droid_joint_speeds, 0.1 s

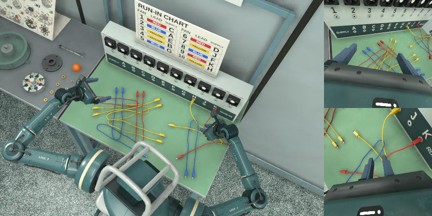R joints 72 44 -67 98 -90 70 -22, 519 -109 98, 18 53 -83, 94 -33 0, 24. L joints 79 111 -74 120 -60 39 -28, 415 413 211, 75 -39 -53, -46 -89 0, 110. Torso joints 356. Base. Camera -140 -139 1593, 40 16 -90, 46 -88 4

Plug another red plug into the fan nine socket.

[-0.11, -0.03, 0.12, -0.20, 0.58, 0.32, -1.27, 0.78, 0.00, 0.00, 0.00, 0.00, 0.00, 0.00, 0.00, 0.00, 0.000, 0.000, 0.000, 0.00]
